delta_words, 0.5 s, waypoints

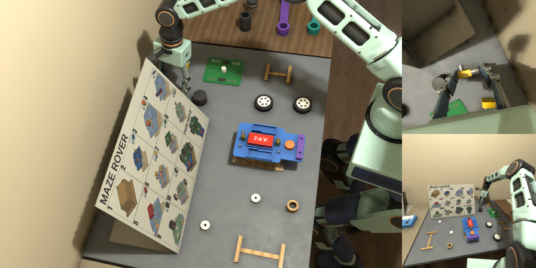R -173 1108 852, -8 98 -16, -89 0 46, 62. Base. Camera 1140, -7 85 52, 100 8 0

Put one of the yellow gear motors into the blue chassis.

R right 7 up 32 away 5 cw 1 close 8 B500500500
